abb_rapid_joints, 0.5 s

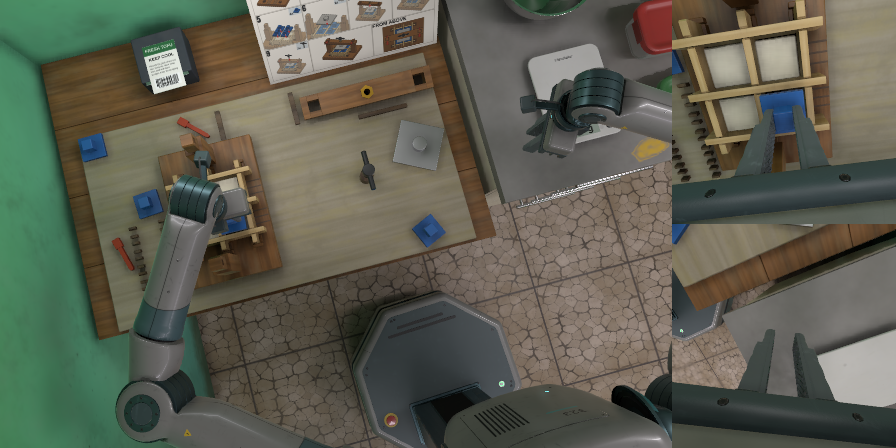R joints 86 44 -76 105 -90 101 3, 594 -241 165, 0 0 -100, 84 -53 0, 24. L joints 82 56 -76 91 85 -97 31, 635 415 121, 0 0 -100, -5 -100 0, 23. Torso joints 722. Base. Camera 452 236 1199, 9 -3 -100, -30 -95 0
T_ROB_R: MoveAbsJ [85.7,44.1,-76.2,105.3,-90.1,101.0,3.1], vmax, fine, tool0;
T_ROB_R: g_MoveTo 24.3;
T_ROB_L: MoveAbsJ [81.5,55.9,-76.3,91.0,85.3,-96.5,31.2], vmax, fine, tool0;
T_ROB_L: g_MoveTo 22.9;
Set_torso [722.2];
Set_base [0.0,0.0,0.0];

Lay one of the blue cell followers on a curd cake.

T_ROB_L: MoveAbsJ [81.4,55.8,-76.3,91.3,85.3,-96.4,31.1], vmax, fine, tool0;
T_ROB_L: g_MoveTo 13.0;
Set_base [0.0,0.1,0.0];
